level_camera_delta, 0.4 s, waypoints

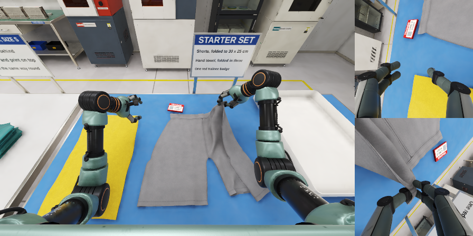R 231 479 500, -37 85 39, -71 -52 48, 0, tips 0 -6 146, 12 5 147, -12 5 148. L -191 477 449, 32 76 56, 10 56 -82, 55, tips 0 37 146, 12 -36 147, -12 -36 147. Base. Head 0 50. Camera 616, 0 77 64, 100 0 0

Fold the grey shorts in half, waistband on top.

R473487507497493498500t500525485i500481490m500480490 L500500500500500500501t500500500i500500500m500500500 B500500500
